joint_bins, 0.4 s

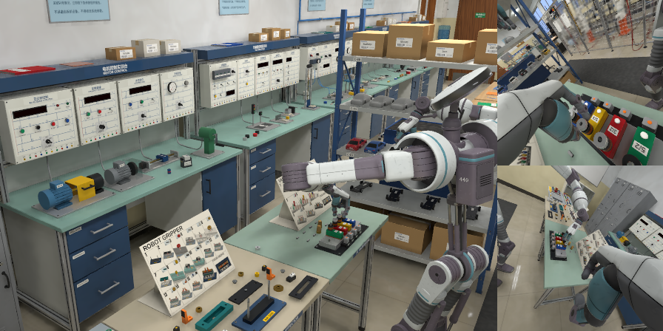R joints 108 74 -96 97 125 -72 -62, 598 -401 383, 0 0 -100, 17 99 0, 22, tips 24 29 133, 25 88 135, 9 54 92. L joints 84 52 -100 107 105 -45 -54, 535 114 113, 0 0 -100, 11 99 0, 1, tips 3 -42 153, 41 -71 155, 9 -55 87. Torso joints 558. Base. Camera -1105 1653 1169, 81 -49 -34, -52 -86 0

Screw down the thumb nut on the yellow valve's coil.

128 128 128 128 128 128 128 47 128 128 128 128 128 128 128 128 128 128 128 128 128 128 128 128 32 142 133 128 115 123 128 128 128 128 128 128 128 128
